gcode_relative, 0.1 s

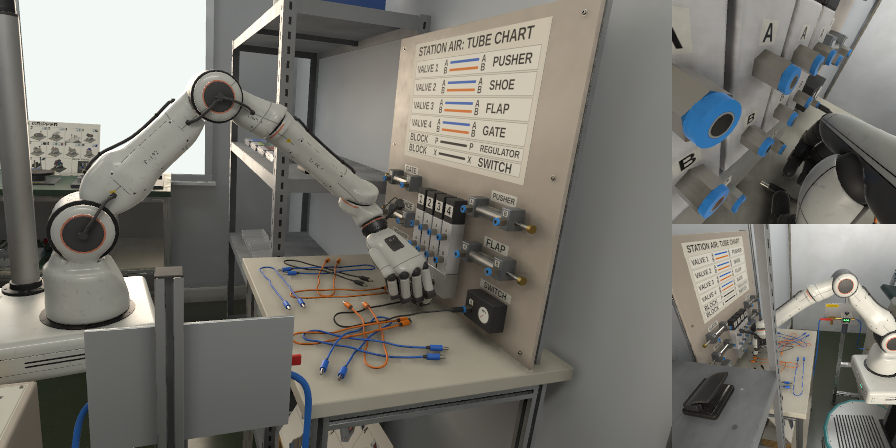R 761 -146 863, 28 2 -96, 8 -100 0, 10, tips 24 45 154, 25 89 156, 9 62 105, -14 57 94, -30 56 85. Base. Camera 74 -988 1311, 46 85 -24, 88 -46 8

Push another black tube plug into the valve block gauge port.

G91 G1 X0.3 Y-1.9 Z-0.4
